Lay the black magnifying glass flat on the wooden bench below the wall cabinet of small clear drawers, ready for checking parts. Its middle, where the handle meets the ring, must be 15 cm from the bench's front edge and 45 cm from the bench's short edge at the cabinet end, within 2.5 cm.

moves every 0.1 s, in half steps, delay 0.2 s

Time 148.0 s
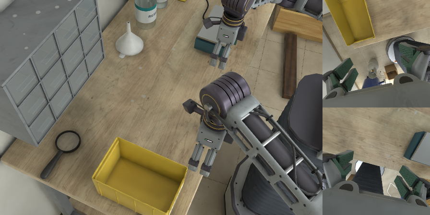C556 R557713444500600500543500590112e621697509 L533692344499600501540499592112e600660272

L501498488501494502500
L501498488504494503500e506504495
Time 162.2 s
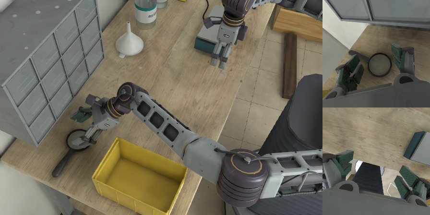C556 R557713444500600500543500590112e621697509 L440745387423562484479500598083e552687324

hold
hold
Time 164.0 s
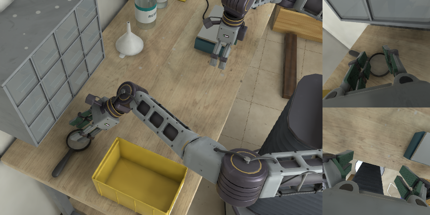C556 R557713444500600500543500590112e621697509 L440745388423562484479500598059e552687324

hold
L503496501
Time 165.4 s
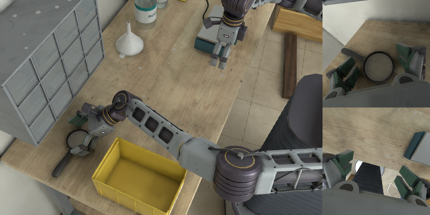C556 R557713444500600500543500590112e621697509 L435756386423561483478500598104e551692329

L504494500500498500460
L503496501500500500460
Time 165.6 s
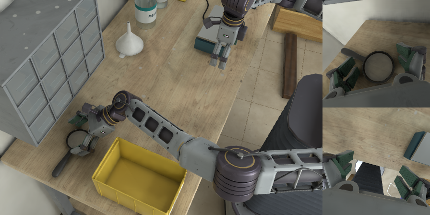C556 R557713444500600500543500590112e621697509 L435756386423561483478500598104e551692329

L503496501500500500460
L502498499500500500490
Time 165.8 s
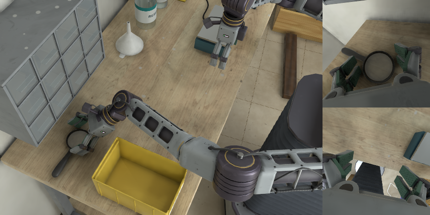C556 R557713444500600500543500590112e621697509 L436755387423561482478500598082e551692329

L502498499500500500490
L507494501500500500490
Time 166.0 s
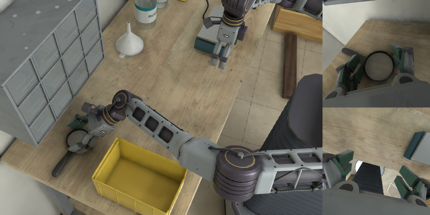C556 R557713444500600500543500590112e621697509 L436755386423561482478500598082e551692329

L513488503
L523476506
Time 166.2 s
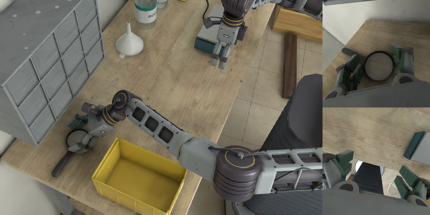C556 R557713444500600500543500590112e621697509 L436755386423561482478500598082e551692329

L540462508
L553456511
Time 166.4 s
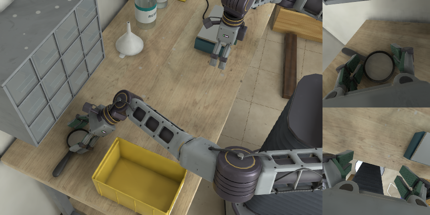C556 R557713444500600500543500590112e621697509 L437754387423562483478500598082e551691327

L553456511
L539468509e504482494
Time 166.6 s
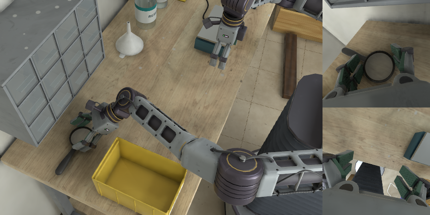C556 R557713444500600500543500590112e621697509 L440752387423561483478500598082e551690325

L519484506
L506492504
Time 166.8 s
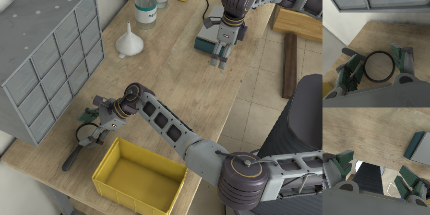C556 R557713444500600500543500590112e621697510 L447746389423561483478500598082e553686321

hold
hold
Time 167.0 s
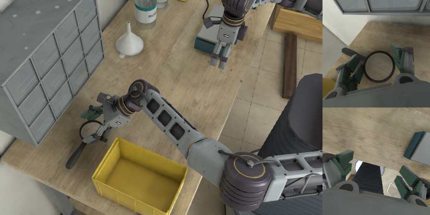C556 R557713444500600500543500590112e621697510 L448746389423562483478500598082e553685321

hold
hold
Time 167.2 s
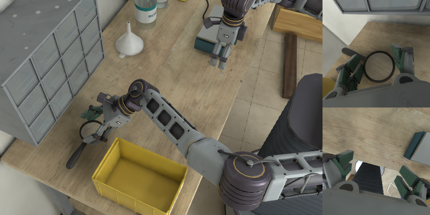C556 R557713444500600500543500590112e621697510 L448746389423562483478500598082e553685321

L504492498
hold
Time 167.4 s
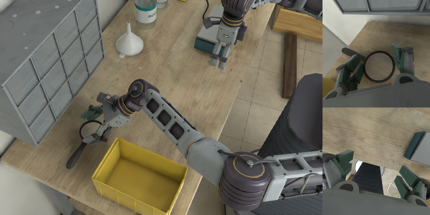C556 R557713444500600500543500590112e621697510 L448746389423562483478500598082e553685321

L503494501
hold
